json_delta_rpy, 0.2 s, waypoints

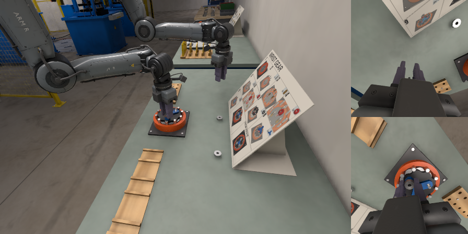R 289 -30 79, 1 0 -100, -79 61 0, 25. L 507 237 120, 0 1 -100, -70 -71 0, 24. Base. Camera 467 -615 506, -19 78 -59, 98 18 -7

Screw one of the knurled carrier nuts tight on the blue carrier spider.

{"right": {"position": {"x": -0.4, "y": 0.0, "z": -0.7}, "rotation": {"roll": 0.2, "pitch": 0.2, "yaw": -23.8}, "grip": 0.33}, "left": {"position": {"x": 0.3, "y": -0.4, "z": 0.2}, "rotation": {"roll": 0.0, "pitch": 0.0, "yaw": -0.5}}, "base": {"forward": 0.3, "left": -0.4, "turn_left": 0.0}}
